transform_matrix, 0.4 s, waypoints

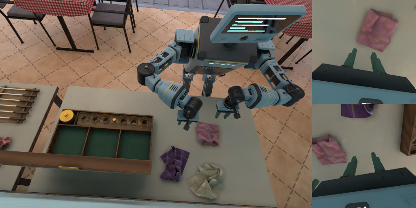R 521 -217 140, 0 0 -100, 1 -100 0, 43. L 455 17 133, 13 1 -99, 0 -100 0, 43. Base. Camera 918 -418 1022, -50 3 -86, -5 100 6
right matrix: 1.000 0.005 -0.004 0.521 0.005 -1.000 -0.002 -0.217 -0.004 0.002 -1.000 0.140; gripper: 0.043
left matrix: 0.992 0.002 0.128 0.455 0.001 -1.000 0.005 0.017 0.128 -0.005 -0.992 0.133; gripper: 0.043
base: 0.000 0.000 0.000

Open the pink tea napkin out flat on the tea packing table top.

right matrix: 1.000 0.004 -0.004 0.533 0.004 -1.000 -0.002 -0.229 -0.004 0.002 -1.000 0.140; gripper: 0.038
left matrix: 0.996 -0.023 0.089 0.453 -0.024 -1.000 0.011 -0.022 0.088 -0.014 -0.996 0.101; gripper: 0.037
